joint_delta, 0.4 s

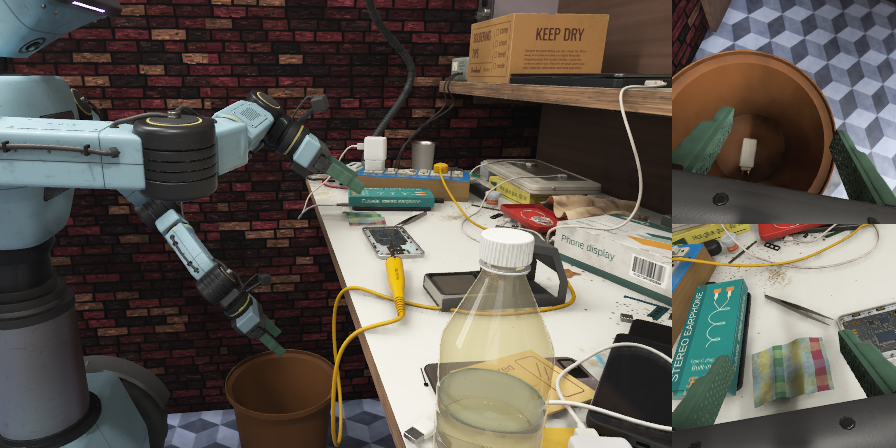R joints 86 11 -84 88 -148 84 80, 608 5 838, 82 -3 -57, -4 -100 0, 92. L joints 28 33 -74 88 -4 -56 -96, 456 188 409, 64 6 -77, 10 -100 0, 85. Torso joints 48. Camera 457 -908 1027, 12 95 -29, 99 -13 0

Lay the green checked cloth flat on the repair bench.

R542525541605548598511517
